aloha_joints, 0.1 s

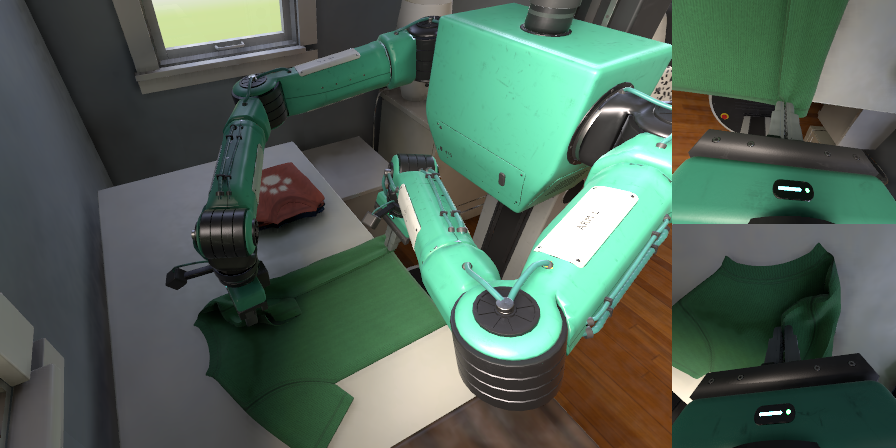R joints 81 13 -90 76 82 -86 63, 645 0 32, 0 0 -100, 0 -100 0, 4. L joints 83 16 -104 132 70 -74 119, 306 -28 26, -1 -16 -99, 0 -99 16, 2. Torso joints 535. Base. Camera 711 434 628, -37 -64 -67, -87 50 0
[1.451, 0.274, -1.810, 2.296, 1.230, -1.298, 2.070, 0.02, 1.410, 0.230, -1.570, 1.333, 1.428, -1.496, 1.107, 0.03, 0.535, 0.000, 0.000, 0.000]

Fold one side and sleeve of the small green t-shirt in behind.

[1.449, 0.273, -1.811, 2.295, 1.229, -1.298, 2.071, 0.14, 1.410, 0.231, -1.570, 1.335, 1.429, -1.496, 1.107, 0.16, 0.535, 0.000, 0.000, 0.000]
